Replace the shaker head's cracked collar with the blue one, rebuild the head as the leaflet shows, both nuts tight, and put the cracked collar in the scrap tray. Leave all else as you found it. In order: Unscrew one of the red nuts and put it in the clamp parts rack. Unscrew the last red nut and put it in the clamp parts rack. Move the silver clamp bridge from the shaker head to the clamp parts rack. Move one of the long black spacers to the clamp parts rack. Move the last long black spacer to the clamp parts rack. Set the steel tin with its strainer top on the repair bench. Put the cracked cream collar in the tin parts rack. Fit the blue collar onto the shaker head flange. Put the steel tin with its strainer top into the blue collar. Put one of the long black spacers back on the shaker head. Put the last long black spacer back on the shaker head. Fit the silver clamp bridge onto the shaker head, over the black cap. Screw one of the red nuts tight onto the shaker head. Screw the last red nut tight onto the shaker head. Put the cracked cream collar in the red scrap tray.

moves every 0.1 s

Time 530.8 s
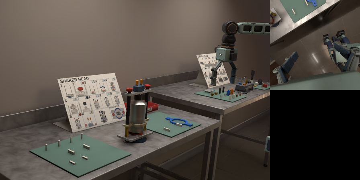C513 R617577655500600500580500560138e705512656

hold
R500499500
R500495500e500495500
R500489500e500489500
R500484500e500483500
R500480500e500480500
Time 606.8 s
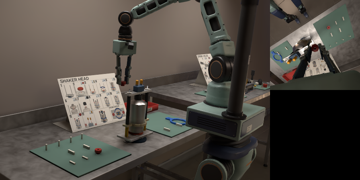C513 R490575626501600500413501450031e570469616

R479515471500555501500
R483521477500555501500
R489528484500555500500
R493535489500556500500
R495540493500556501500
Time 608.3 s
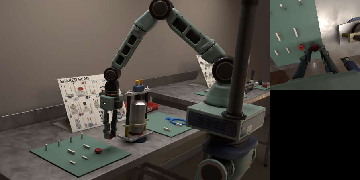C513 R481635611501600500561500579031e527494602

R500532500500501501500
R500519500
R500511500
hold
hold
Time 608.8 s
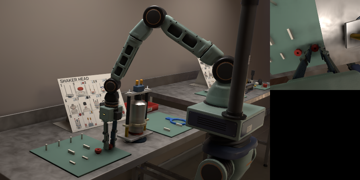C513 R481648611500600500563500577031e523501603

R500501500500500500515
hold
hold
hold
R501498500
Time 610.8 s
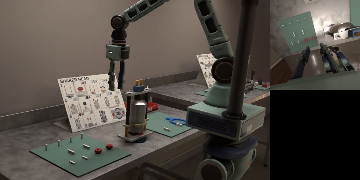C513 R486577618499600500563500577049e561466595

R525472535
R530483540
R533492542
R532497542
R531499541
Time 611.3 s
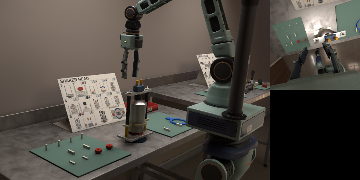C513 R501568639500600500563500577066e570463598

R530501538
R526506533
R517520522
R508534511
R502538503
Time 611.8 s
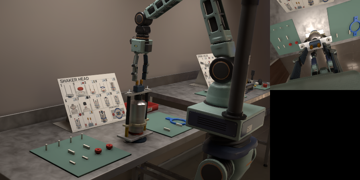C513 R512576654500600500563500577066e570464603

R500533500
R500522500
R500512500
R500505500
hold
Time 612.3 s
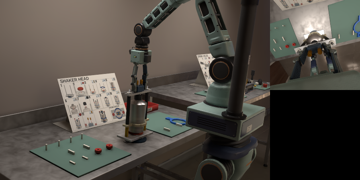C513 R512587654500600500563500577066e566467607

hold
hold
hold
R500500500500501500460
R500500500500501500460
R500500500500500500460
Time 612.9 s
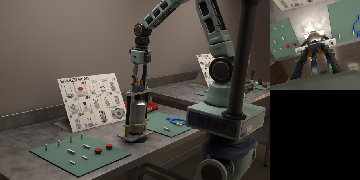C513 R512587654500600500564500577056e566466606

R500500500500499500460
R500500500500500500490
R500500500500500500490
R500495500500500500490
R500486500
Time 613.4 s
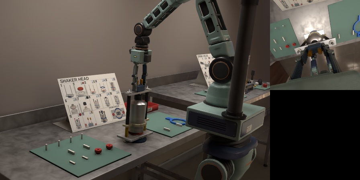C513 R512586654500600500564500577055e566466606

R500473500
R499460499
R493461494
R482476486
R470490477
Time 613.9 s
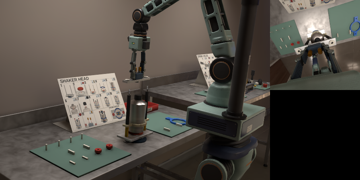C513 R507570650500600500564500577055e571463601

R462497470
R459500467
R458501465
R458500465
R457500465
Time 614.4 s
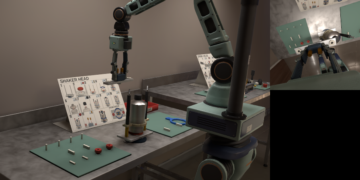C513 R485570631501600500564499577055e561467599

R458503466
R460508468
R462517470
R465527473
R470535477
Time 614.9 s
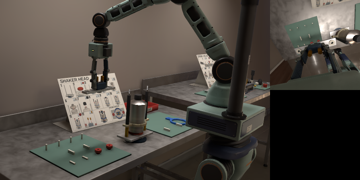C513 R464580614501600500564499577055e545475597

R476542482
R479547485
R481547488
R482547487
R482547488
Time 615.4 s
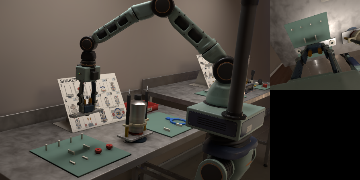C513 R453606605501600500564499577055e529489595

R483549488
R485550490
R489551492
R494550496
R499544499
